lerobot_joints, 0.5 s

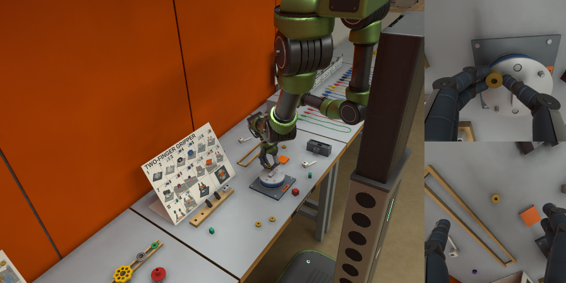R joints 17 -11 98 -11 -49 -163, 438 -346 936, -1 0 -100, -87 50 0, 126, tips 0 -75 145, 12 74 146, -12 74 146. L joints -41 21 49 21 -104 32, 372 -88 874, 1 -1 -100, -99 15 -1, 16, tips 0 17 145, 12 -15 146, -12 -16 146. Torso joints 844. Base. Camera -292 983 1883, 57 -60 -56, -76 -64 -10
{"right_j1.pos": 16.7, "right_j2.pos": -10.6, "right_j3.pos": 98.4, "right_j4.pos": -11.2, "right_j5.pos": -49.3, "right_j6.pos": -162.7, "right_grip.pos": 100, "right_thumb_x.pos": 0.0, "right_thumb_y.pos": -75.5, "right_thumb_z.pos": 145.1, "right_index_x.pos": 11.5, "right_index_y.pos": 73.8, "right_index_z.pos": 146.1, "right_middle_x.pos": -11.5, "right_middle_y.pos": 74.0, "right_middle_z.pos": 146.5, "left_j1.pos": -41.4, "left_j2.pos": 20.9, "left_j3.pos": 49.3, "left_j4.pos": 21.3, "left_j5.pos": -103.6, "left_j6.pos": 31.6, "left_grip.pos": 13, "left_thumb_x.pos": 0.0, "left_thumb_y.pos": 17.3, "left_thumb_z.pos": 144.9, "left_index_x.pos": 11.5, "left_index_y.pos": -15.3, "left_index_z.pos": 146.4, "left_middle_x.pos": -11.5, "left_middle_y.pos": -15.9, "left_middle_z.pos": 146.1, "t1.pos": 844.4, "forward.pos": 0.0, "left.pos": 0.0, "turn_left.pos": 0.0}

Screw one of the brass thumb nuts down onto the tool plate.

{"right_j1.pos": 16.7, "right_j2.pos": -10.6, "right_j3.pos": 98.5, "right_j4.pos": -11.2, "right_j5.pos": -49.4, "right_j6.pos": -162.7, "right_grip.pos": 100, "right_thumb_x.pos": 0.0, "right_thumb_y.pos": -75.4, "right_thumb_z.pos": 145.1, "right_index_x.pos": 11.5, "right_index_y.pos": 74.7, "right_index_z.pos": 146.1, "right_middle_x.pos": -11.5, "right_middle_y.pos": 73.6, "right_middle_z.pos": 146.6, "left_j1.pos": -51.4, "left_j2.pos": 21.6, "left_j3.pos": 48.2, "left_j4.pos": -19.9, "left_j5.pos": -104.6, "left_j6.pos": -29.9, "left_grip.pos": 1, "left_thumb_x.pos": 0.0, "left_thumb_y.pos": 9.7, "left_thumb_z.pos": 142.2, "left_index_x.pos": 11.5, "left_index_y.pos": -9.4, "left_index_z.pos": 144.5, "left_middle_x.pos": -11.5, "left_middle_y.pos": -10.8, "left_middle_z.pos": 145.1, "t1.pos": 844.3, "forward.pos": 0.0, "left.pos": 0.0, "turn_left.pos": 0.0}
